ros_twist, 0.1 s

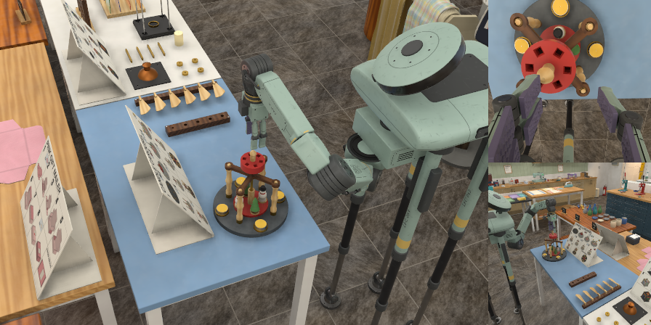R 540 -152 295, 0 0 -100, -2 -100 0, 59. Base. Camera 1081 1018 1430, -29 -66 -70, -92 38 2

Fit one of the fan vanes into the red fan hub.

twist: {linear: {x: -0.024, y: -0.047, z: 0.003}, angular: {x: 0.01, y: 0.00, z: 0.60}}
gripper: {position: 0.026}
cmd_vel: {linear: {x: 0.000, y: 0.000}, angular: {z: 0.00}}
